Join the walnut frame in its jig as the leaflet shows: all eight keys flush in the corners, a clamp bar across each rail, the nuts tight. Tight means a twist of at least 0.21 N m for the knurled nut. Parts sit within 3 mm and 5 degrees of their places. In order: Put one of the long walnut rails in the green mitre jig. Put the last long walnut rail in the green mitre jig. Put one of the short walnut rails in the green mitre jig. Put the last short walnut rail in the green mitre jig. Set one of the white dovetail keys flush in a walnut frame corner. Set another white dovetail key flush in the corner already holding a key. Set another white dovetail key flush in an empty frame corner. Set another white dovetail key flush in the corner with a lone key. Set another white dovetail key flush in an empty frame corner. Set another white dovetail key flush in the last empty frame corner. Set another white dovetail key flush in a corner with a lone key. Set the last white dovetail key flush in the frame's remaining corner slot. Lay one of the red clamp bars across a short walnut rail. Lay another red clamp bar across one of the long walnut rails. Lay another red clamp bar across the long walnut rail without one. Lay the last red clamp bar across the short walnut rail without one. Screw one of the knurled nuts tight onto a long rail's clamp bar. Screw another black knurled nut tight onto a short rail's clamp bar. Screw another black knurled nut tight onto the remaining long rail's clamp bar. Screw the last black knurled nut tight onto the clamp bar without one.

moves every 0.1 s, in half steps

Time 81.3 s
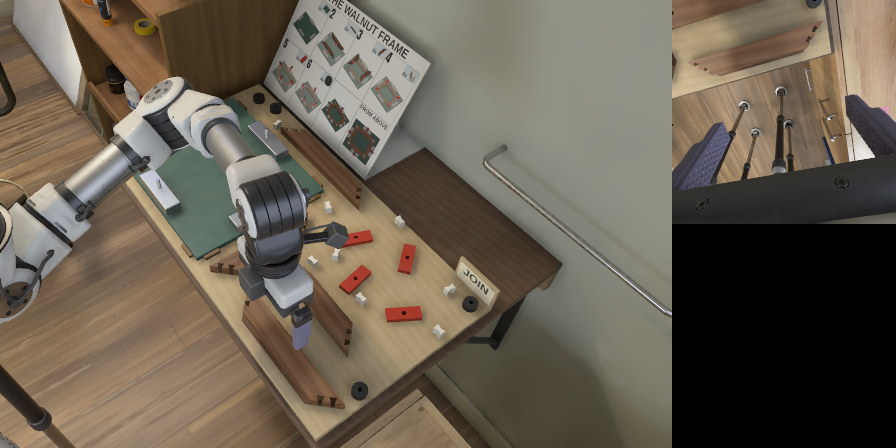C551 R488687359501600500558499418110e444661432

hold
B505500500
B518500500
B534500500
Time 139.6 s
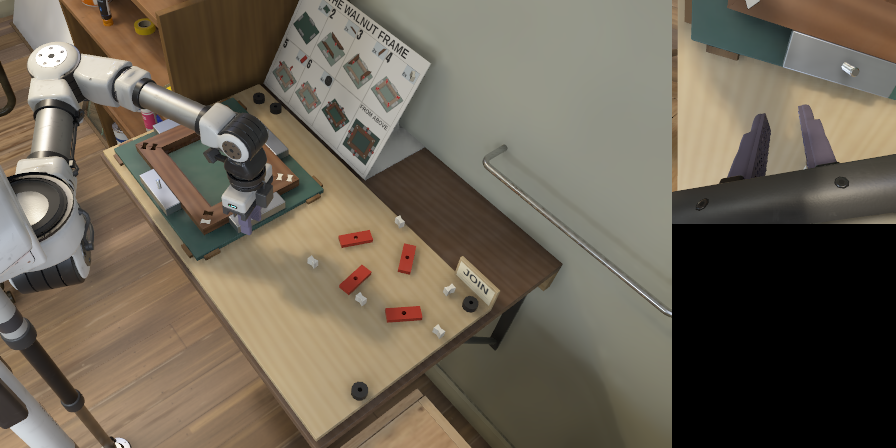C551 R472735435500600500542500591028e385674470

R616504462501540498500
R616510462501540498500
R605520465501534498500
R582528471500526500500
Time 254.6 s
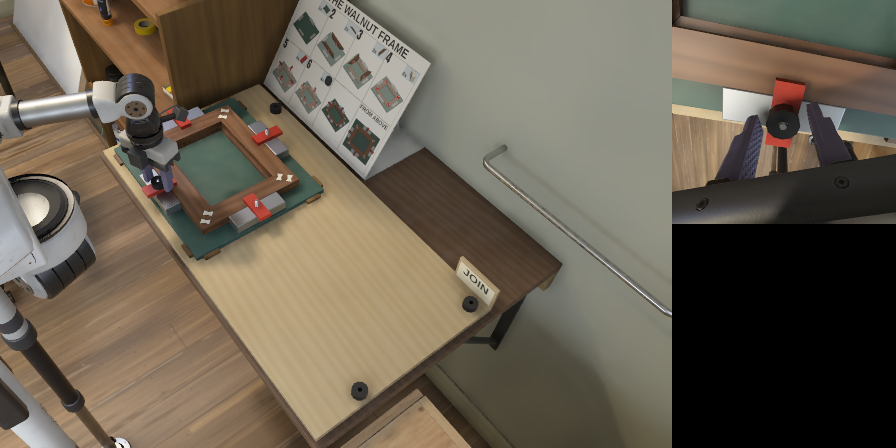C551 R418740467500600501588500452043e331690439

hold
R500498500
R501484498
R504468495500498500500
R522464477500486500500
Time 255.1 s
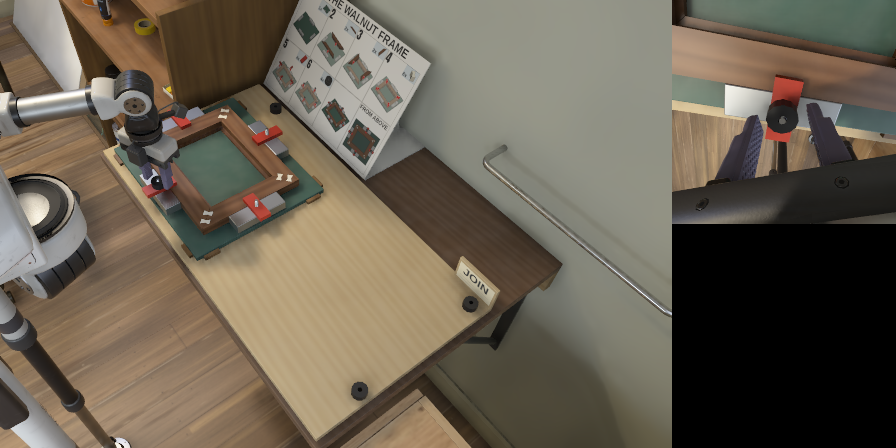C551 R418737466500600501588500452043e331689440

R543468457500468500500
R567478433500452500500
R584488417500440500500
R591496407498436499500
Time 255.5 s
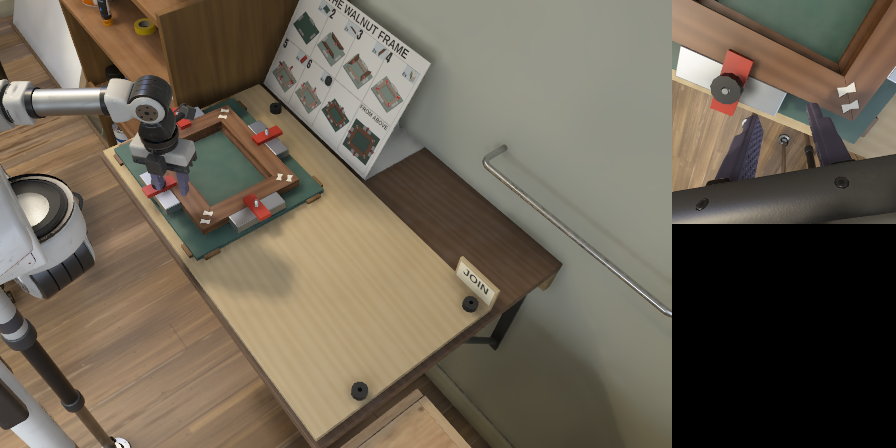C551 R430732453500600501598500482043e340682449

R591500407498434499500
R591500407498434499500e614468572
R591500407500434500500
R594500405500432500500
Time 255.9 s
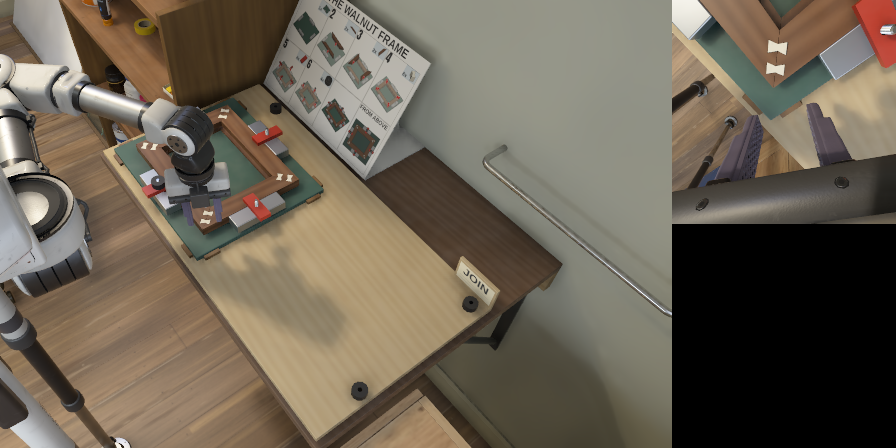C551 R449732434500600501596500529043e364674463

R594500405499432498500
R594500405499434498500
R591500407499434498500
R593500407500434500500
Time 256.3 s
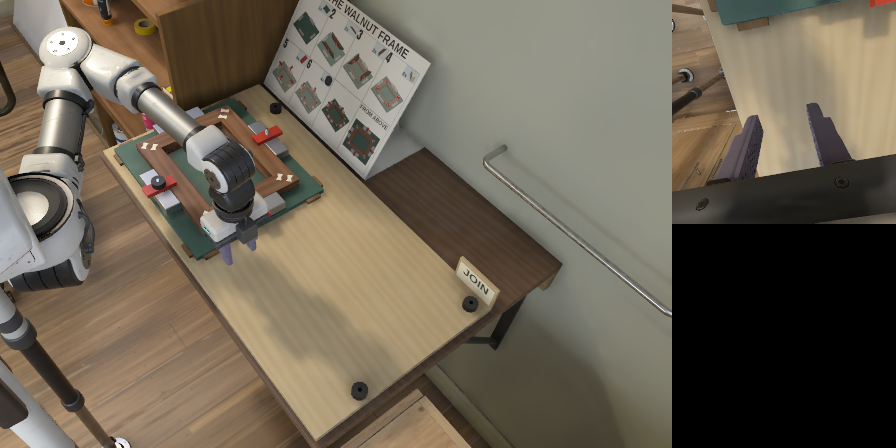C551 R468732413500600501572499570043e397665470

R594502405500432500500
R596500406501432498500
R593500407499434498500
R593500407499434498500e636490445
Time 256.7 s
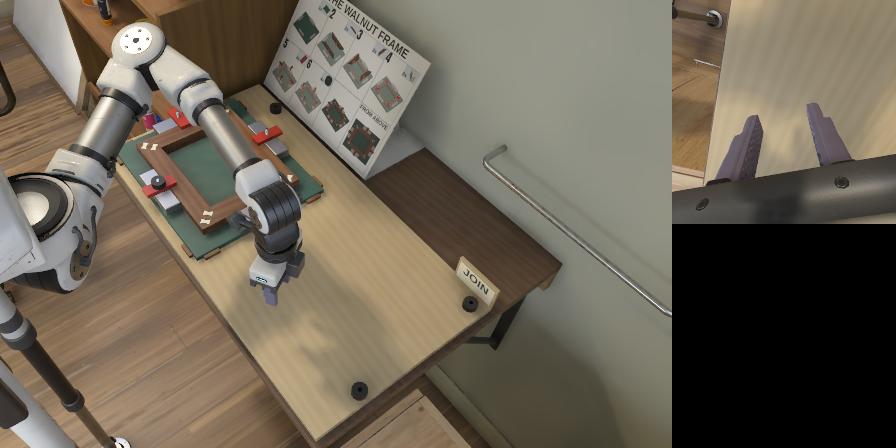C551 R487732393500600500531500595043e430658462

R595502408499434498500e632522444
R596504406501434498500e626528436
R593508407500434500500
R593514409501434498500
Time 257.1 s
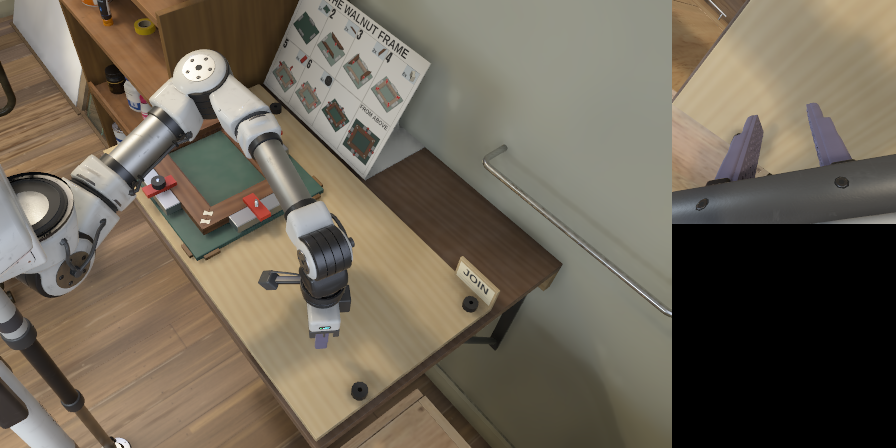C551 R506733373500600500484500599043e457661448

R589524414501438498500
R572536430499450498500
R551546451499464498500
R528540475501480498500
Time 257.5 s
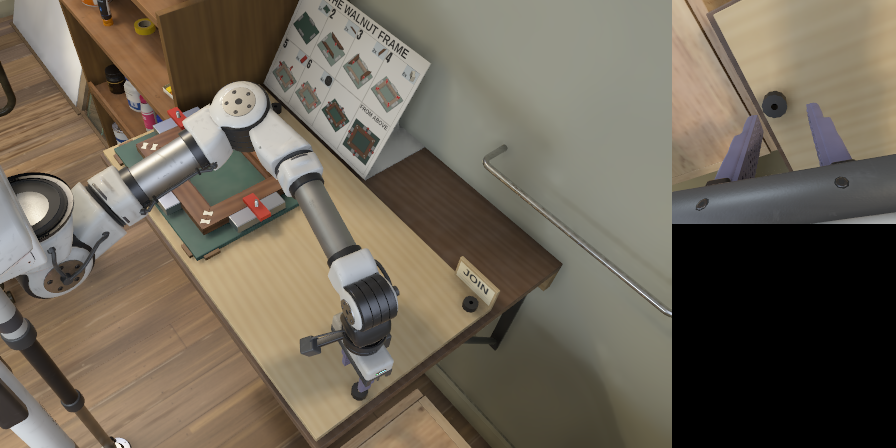C551 R521740358500600500450500586043e472664433

R513530491501492498500
R504516499
hold
R500500500
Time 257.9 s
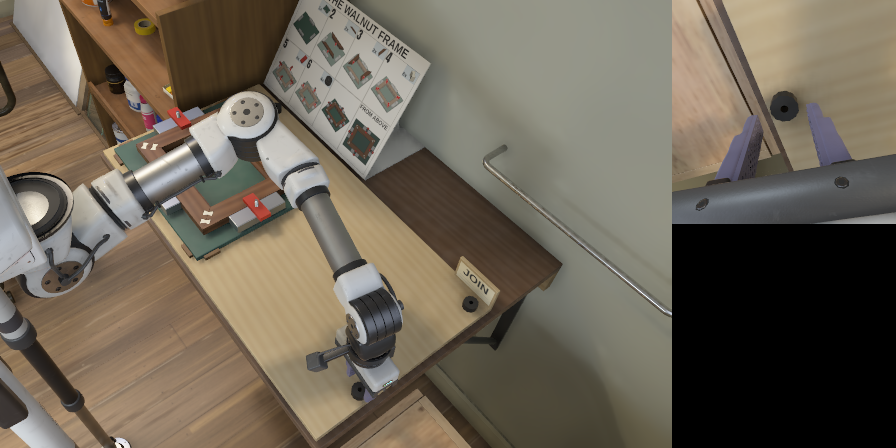C551 R522744357501600500447501585043e474666432

hold
R500502500
R500512500500508500500
R500526500500516500500
R502532501
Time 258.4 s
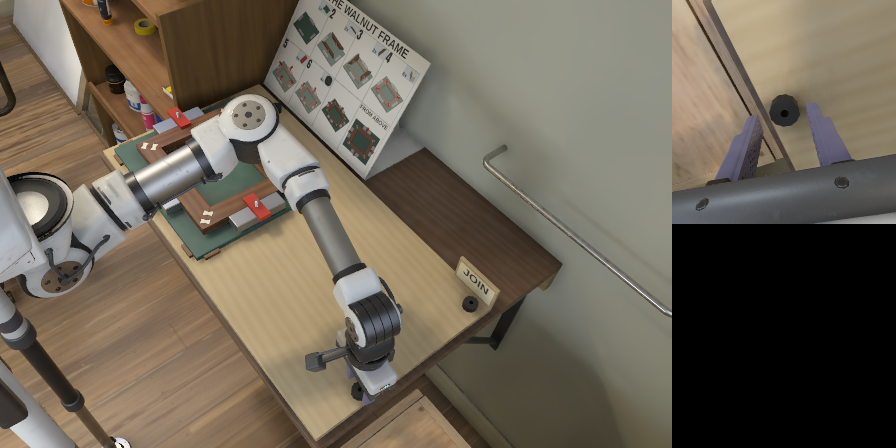C551 R522747357501600500453501588043e474668432

R502530501500506500500
R499520502
R498514499
hold
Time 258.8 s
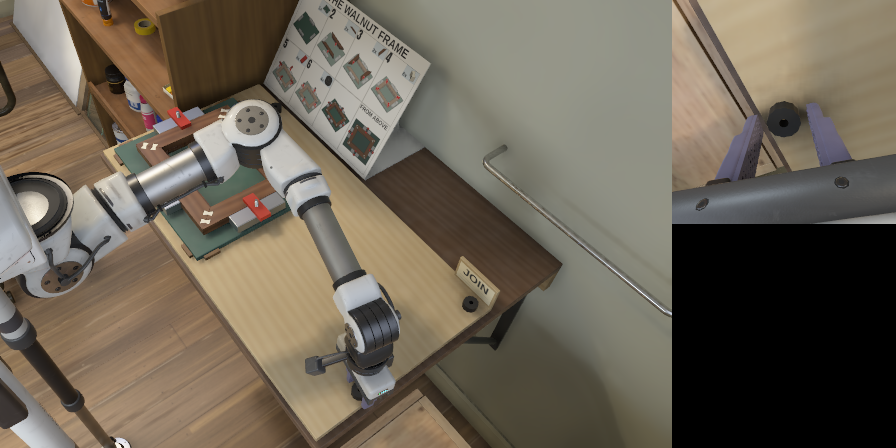C551 R522751357501600500454501589043e475670432

hold
hold
R500500500500500500476
hold
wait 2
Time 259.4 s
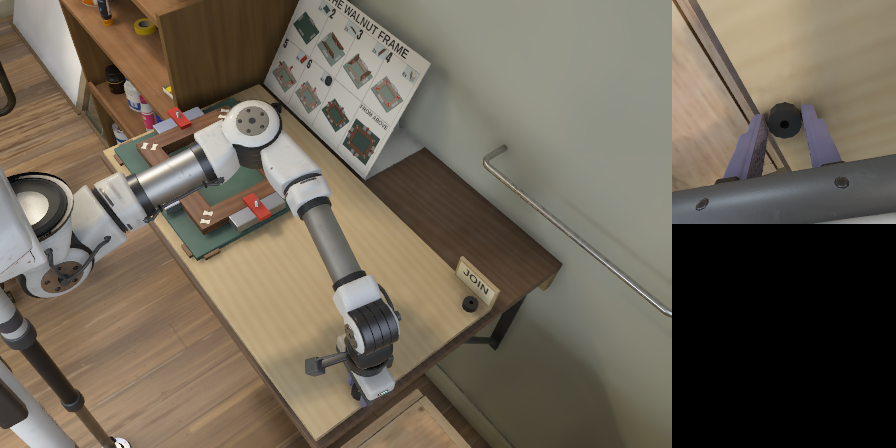C551 R522751357501600500454501589029e475670431

hold
hold
R500488500
R500466500
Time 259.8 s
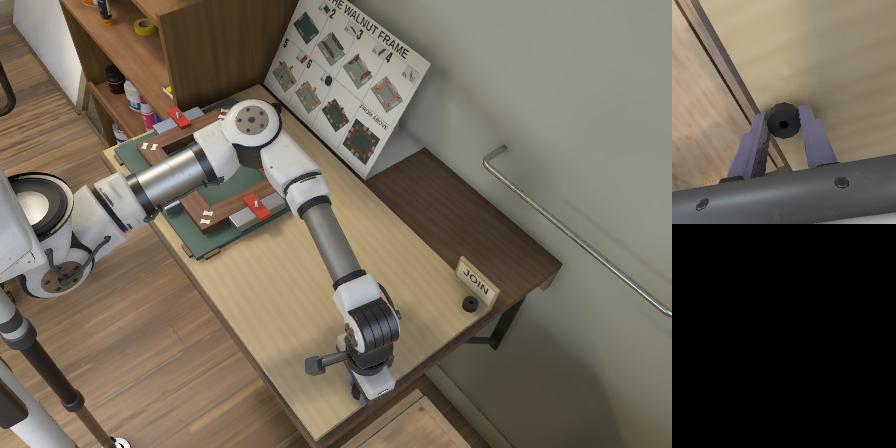C551 R522750357501600500454501589029e475670431

R502454501
R500458500
R499474502
hold
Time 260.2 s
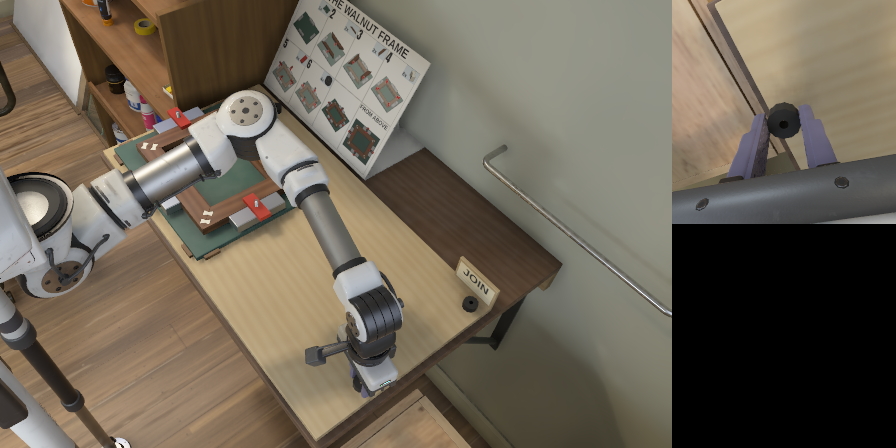C551 R522742357501600500454501589029e473666432

R500498500
hold
hold
R498480508500494500500
R489460522500486500500
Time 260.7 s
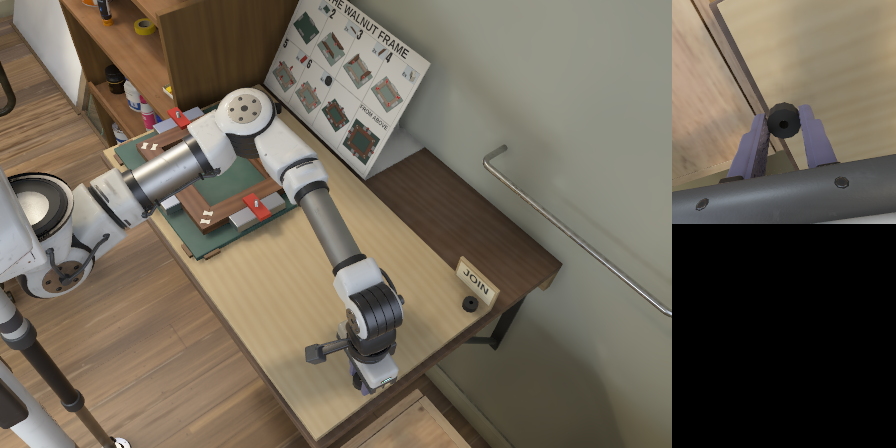C551 R522740358501600500451501587029e473665432

R472448552500468500500
R454452582498448499500
R443466604499434502500e414490584
R436480612499430502500e404508588
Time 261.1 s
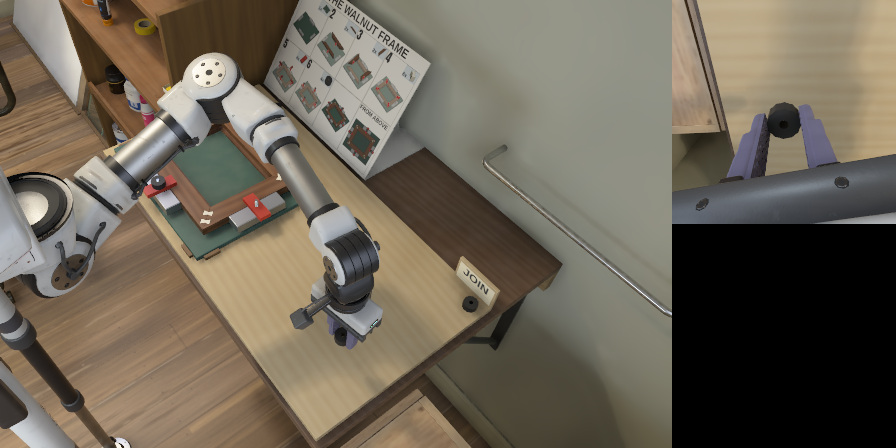C551 R512731376501600500422501563029e459658445

R438492615499428502500e394500579
R435496616500426500500e385490567
R435498616501426502500e383514567
R435500616501426502500e380516557
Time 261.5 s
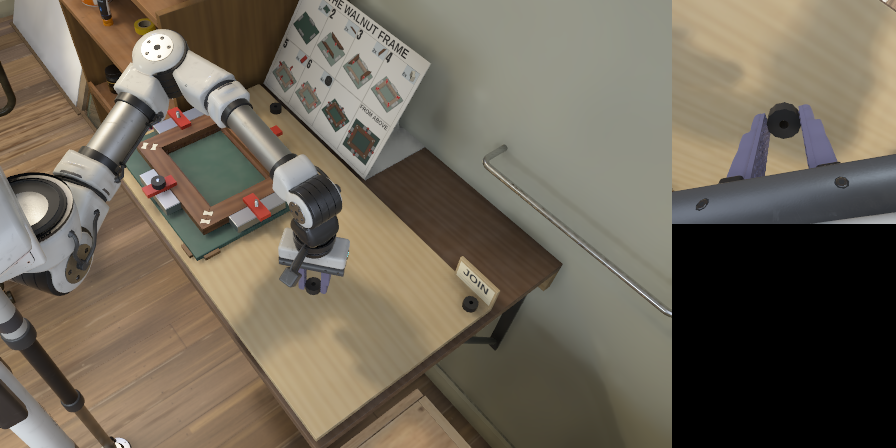C551 R499730400501600500401501514029e436659461

R437502617499426502500e376504542
R435500616502426501500e374492528
R435500616502426501500e376490516
R436500614500428500500
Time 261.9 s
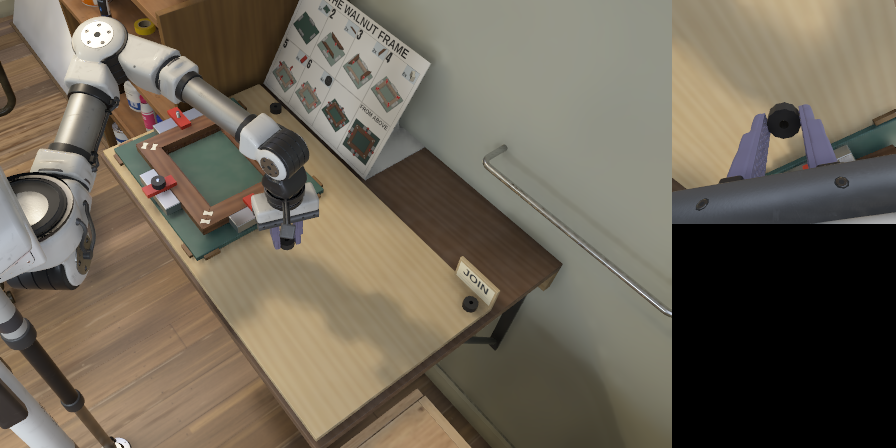C551 R486730425501600501408502461029e409659468

R437502617499428502500
R438502615499428502500
R441508603502434501500
R450514587502444501500
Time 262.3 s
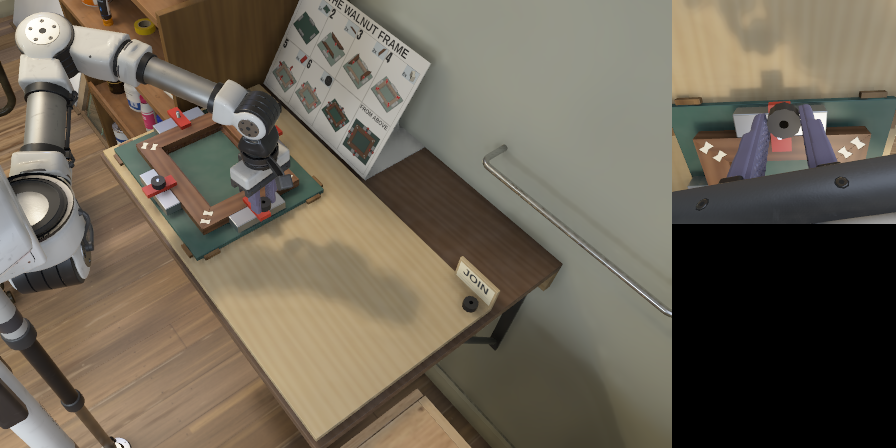C551 R474731448501600501438501422029e387657466

R467520561502462501500
R483524535500480500500e481516500
R494526513500492500500
R499522504
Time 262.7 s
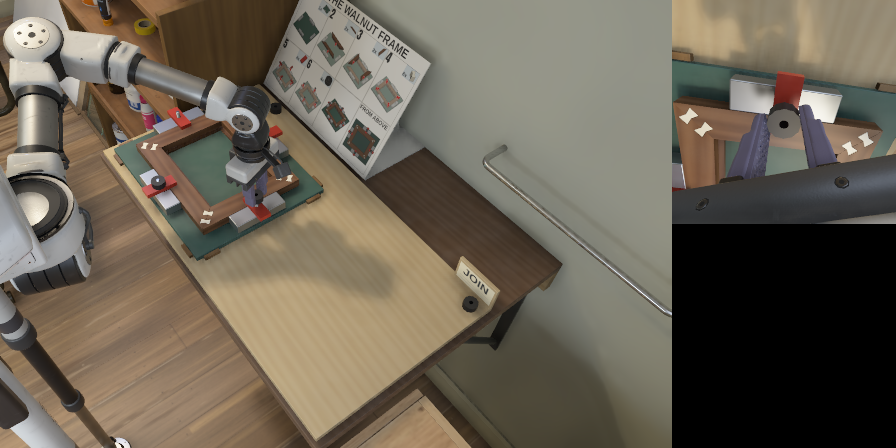C551 R470736455501600501450501414029e381660466

R501520498
R501522498
R501522498
R502508501
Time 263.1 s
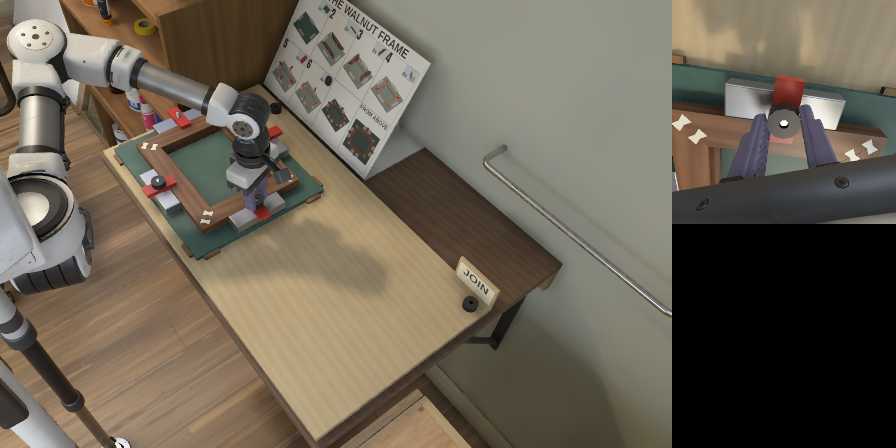C551 R470739454501600500449501414029e382661466

hold
hold
R500500500502550501500
R499500502502598501500
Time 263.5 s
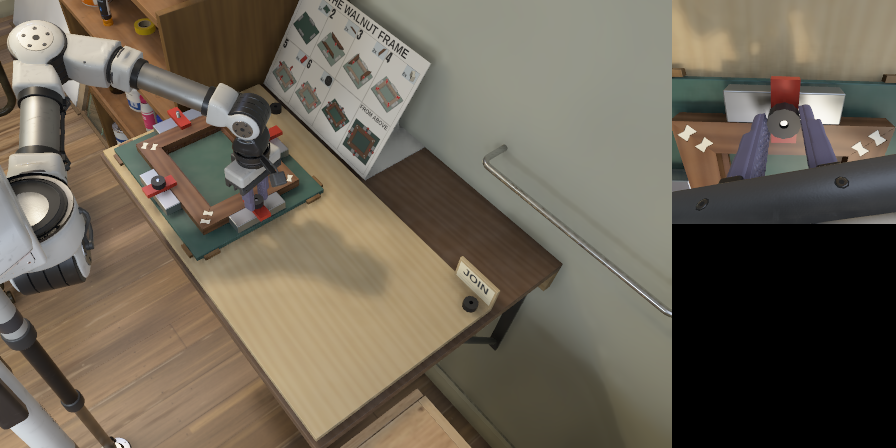C551 R470739454501600501431501428029e382662466

R502500501500620500500
R502500501500622500500
R502500501500622500500
R502500501500622500500
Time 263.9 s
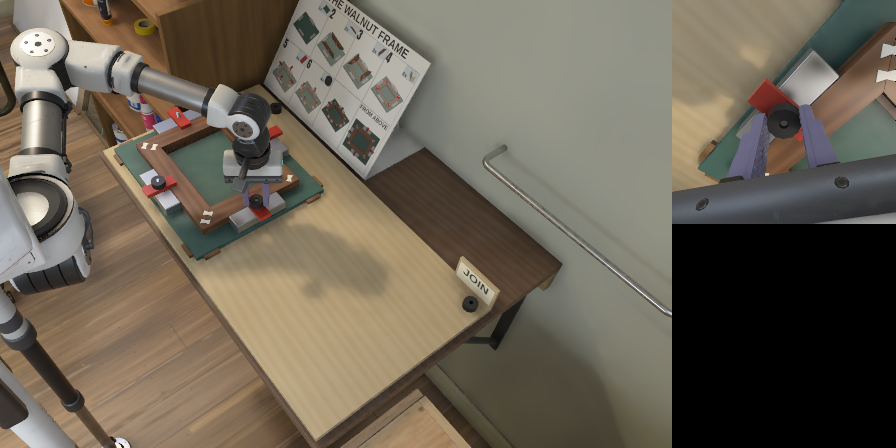C551 R470739454501600501400500507029e381666468

R502500501500622500500
R502500501500624500500e498526506
R502500501500624500500
R502500501500622500500
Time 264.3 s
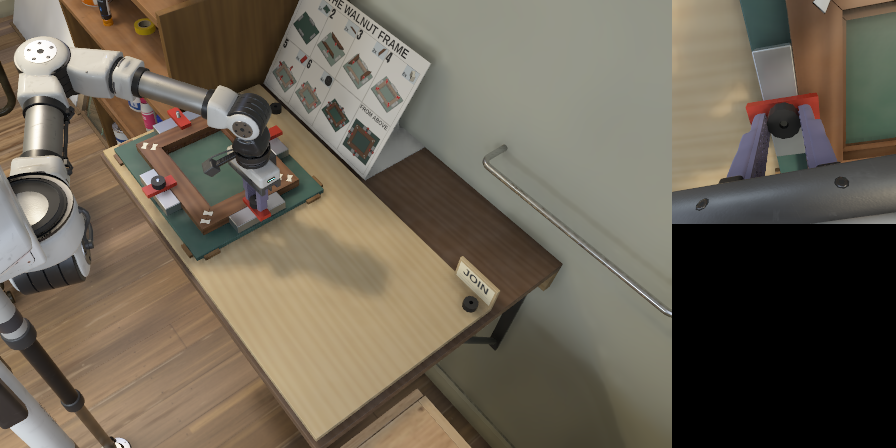C551 R470739454501600501442500582029e381671469

R502500501500622500500
R502500501500622500500
R500500500500622500500
R500500500500622500500
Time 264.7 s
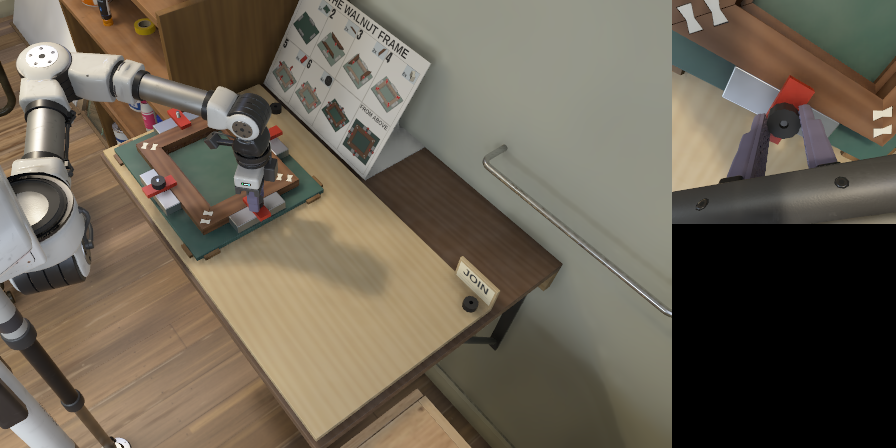C551 R470739454501600501526499597029e381674469

R500500500500624500500
R500500500500624500500
R500500500500622500500e499518502
R500500500500622500500
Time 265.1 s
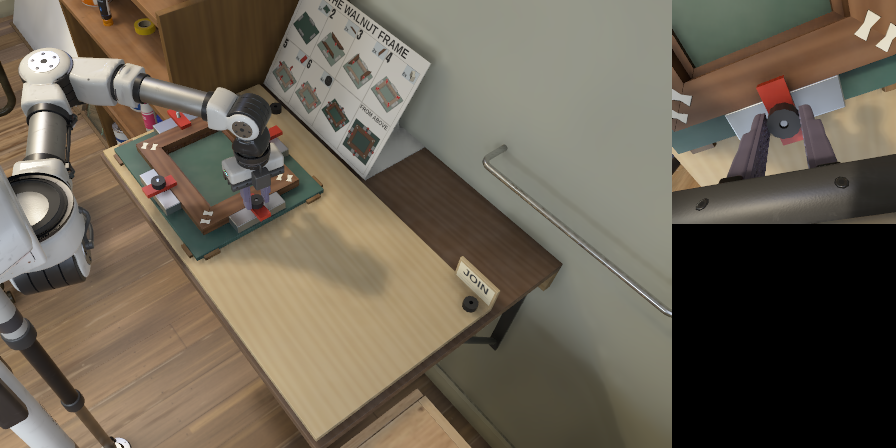C551 R470739454501600501591499541029e380677469

R500500500500622500500
R500500500500622500500
R500500500500622500500
R500500500500622500500
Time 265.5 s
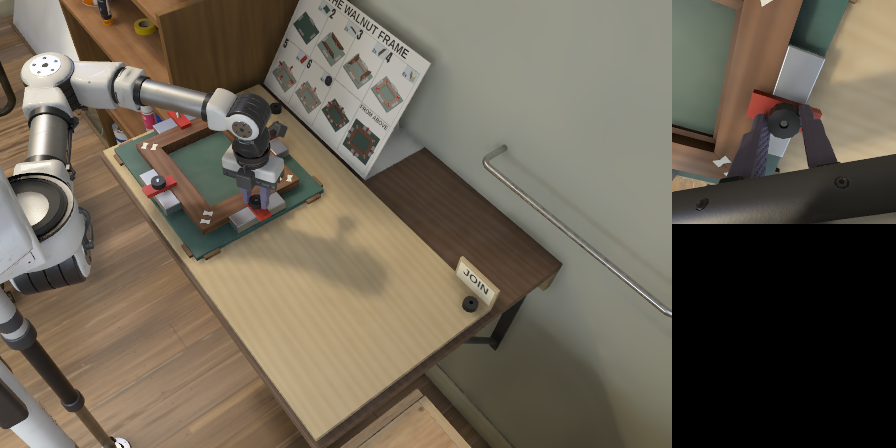C551 R470739454501600501590500455029e380680470

R500500500500622500500
R500500500500622500500
R500500500500622500500
R500500500500616500515
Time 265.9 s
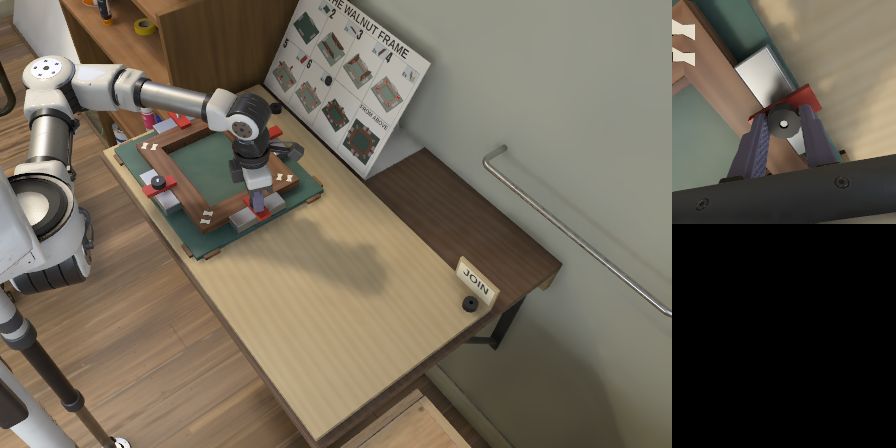C551 R470739454501600501523500403029e380682470

R500500500500574500508
R500500500500530500500
hold
R500500500500492500500
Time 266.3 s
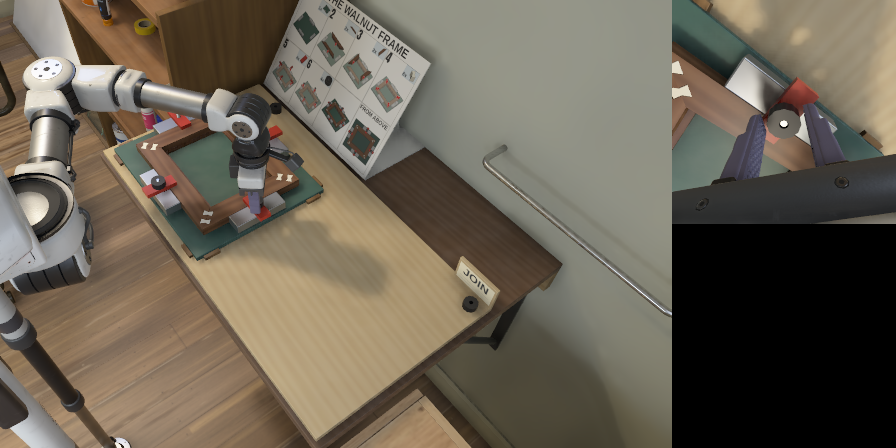C551 R470739454501600501500501400037e380682470

R500500500500450500500e500502500
R500500500500406500500
R500500500500384500500
R500500500500380500500
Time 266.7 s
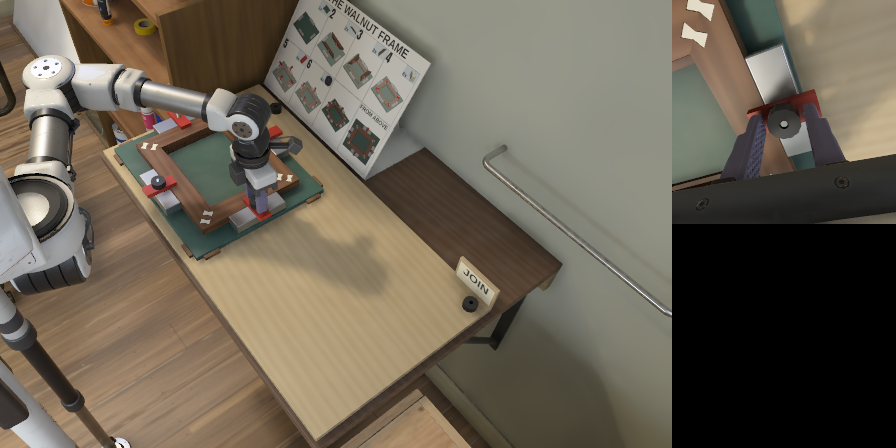C551 R470739454501600501561500421037e380681470

R500500500500380500500e500494500
R500500500500380500500
R500502500500378500500
R500502500500378500500
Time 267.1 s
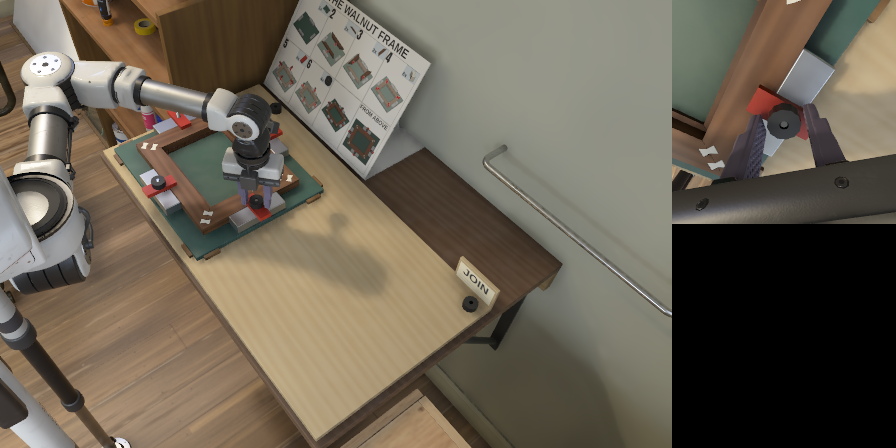C551 R470740454501600501600500497037e380679470

R500500500500380500500
R500498500500380500500
R502500501500380500500e500494500
R502500501500380500500
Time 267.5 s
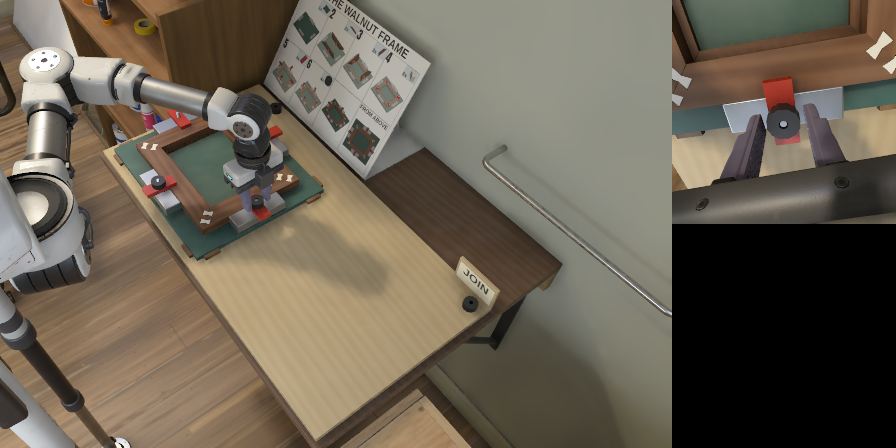C551 R470740454500600501567499574037e381677470

R500500500500378500500
R500500500500378500500
R498500499500380500500
R500500500500380500500
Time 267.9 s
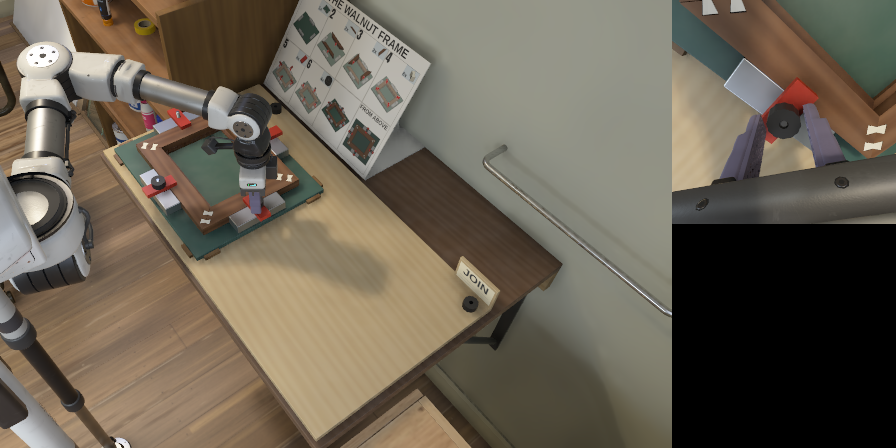C551 R470740454500600500486500599037e381674469

R500500500500380500500e499488498
R500500500500378500500
R500500500500378500500
R500498500500380500500
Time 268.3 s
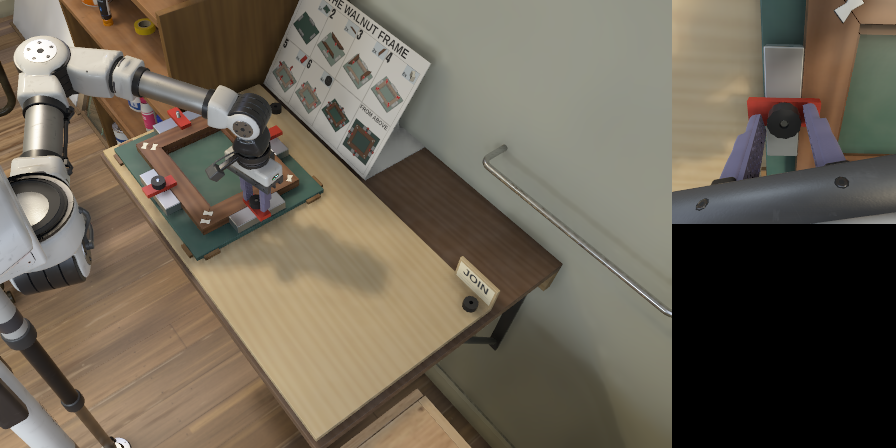C551 R470740454501600500415501553037e381670469

R500500500500380500500e499486498
R500500500502380501500
R500500500500380500500
R500500500500388500463
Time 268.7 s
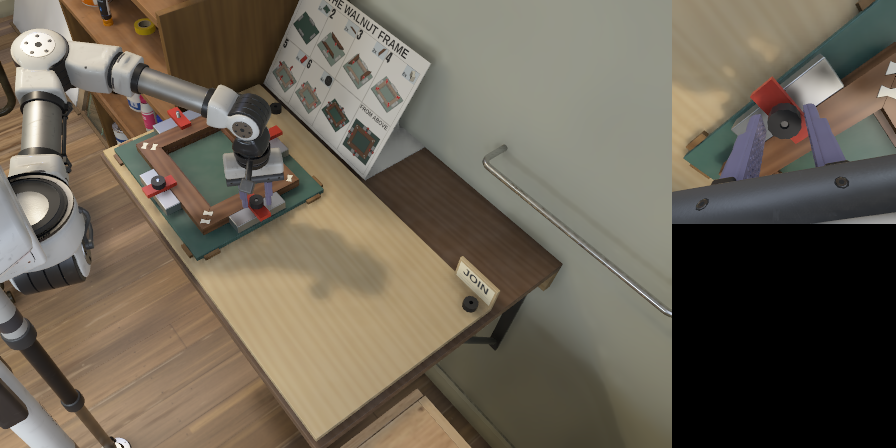C551 R471740454501600501405501470037e381666468

R500500500500426500500
R500500500
hold
hold
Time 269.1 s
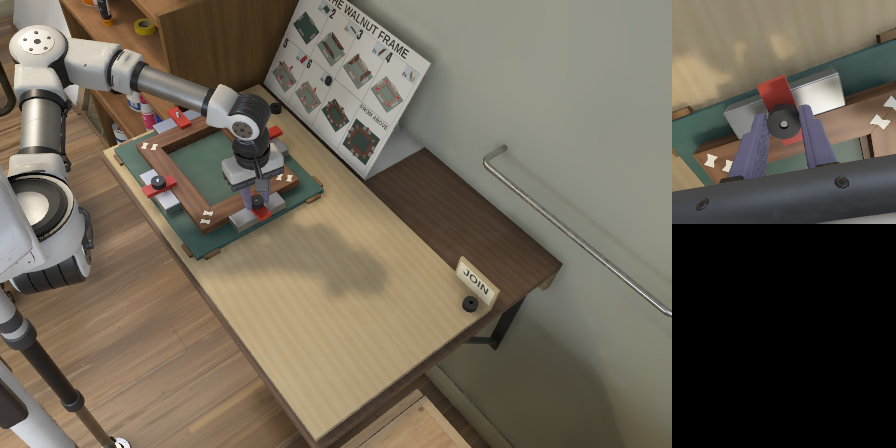C551 R470740454501600501414501450028e381664467

hold
R500500500500508500500
R500500500500548500500
R500500500500592500500
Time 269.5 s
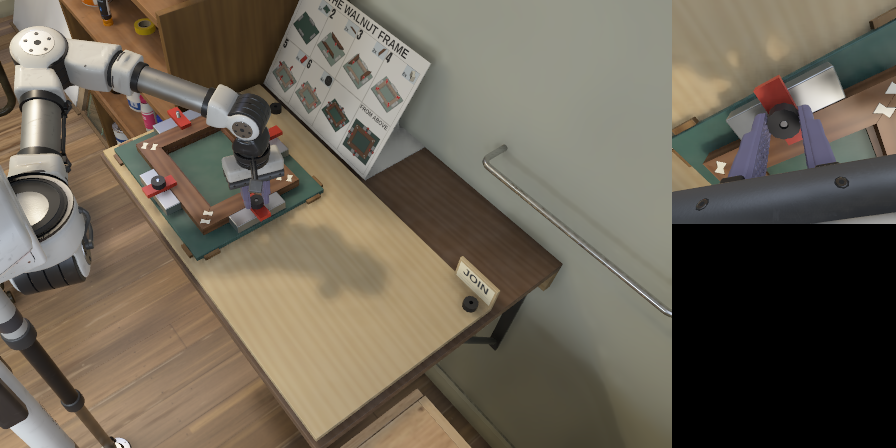C551 R470740454501600501404501471028e381665467

R500500500500616500500
R500500500500620500500e498528506
R500500500500620500500
R500500500500620500500
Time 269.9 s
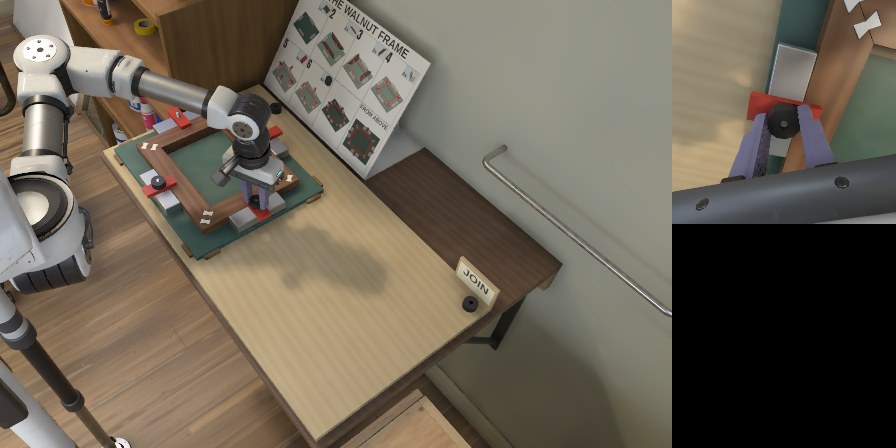C551 R470740454501600501415500553027e381670468

R500500500500622500500
R500500500500622500500
R500500500500620500500
R500500500500620500500
